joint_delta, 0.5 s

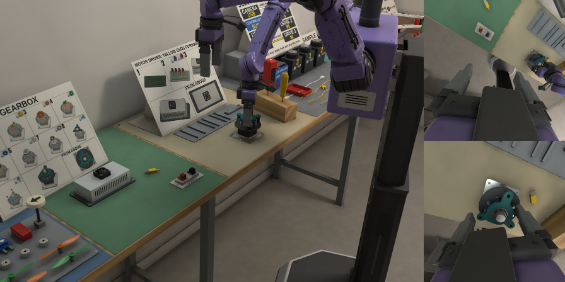R joints 120 4 40 105 -49 -48 76, 424 -35 85, 0 0 -100, 17 -99 0, 93. L joints 164 26 19 101 -5 -87 48, 480 251 374, 0 0 -100, 0 -100 0, 94. Torso joints 843. Base. Camera 31 1603 895, 27 -83 -48, -95 -32 2

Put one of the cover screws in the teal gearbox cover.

R526516511514523479493496 L501500500501500500500500
